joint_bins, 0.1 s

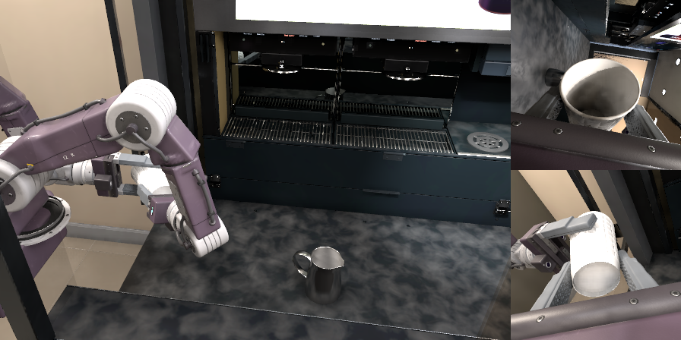R joints 88 56 112 50 85 27, 265 -364 230, 74 64 -22, 57 -77 -29, 65. L joints -52 63 106 147 75 91, 303 -353 237, 11 -99 -8, -8 -9 99, 76. Torso joints 810. Camera -542 -725 857, 82 14 -56, 16 -99 -1

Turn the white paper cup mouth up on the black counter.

128 128 128 128 128 128 208 128 128 128 128 128 128 167 128
